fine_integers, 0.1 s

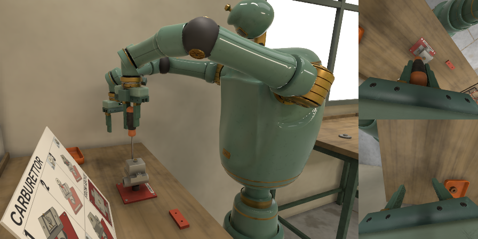R 536 -260 158, 0 0 -100, 86 51 0, 70. L 493 -31 238, 0 0 -100, -68 73 0, 29. Base. Camera 554 780 444, -26 -94 -23, -96 26 3
53554,-25992,15795,15627,27252,48,6975,49287,-3072,23823,-11483,29205,-47,2888,0,0,0

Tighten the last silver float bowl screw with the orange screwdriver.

53609,-25970,15792,15627,27257,42,6975,49237,-3036,23491,-8256,30355,38,0,1,0,1
